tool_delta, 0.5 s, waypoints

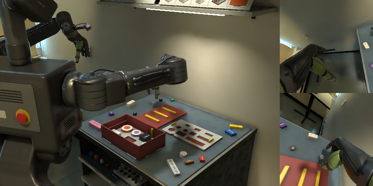R 55 550 1306, -1 100 1, -51 -1 86, 36, tips 15 12 124, 15 81 126, 6 44 74, -10 40 66, -21 39 60. L -293 360 1338, 0 100 0, -28 0 -96, 96, tips 15 12 123, 21 -106 124, 4 -106 125, -13 -107 122, -28 -104 102. Base. Camera 640, -1 38 92, 100 2 0

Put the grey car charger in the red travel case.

R489505528500500505501t500499500i500500500m500500500r500500500l500500500 L500501500 B500500500
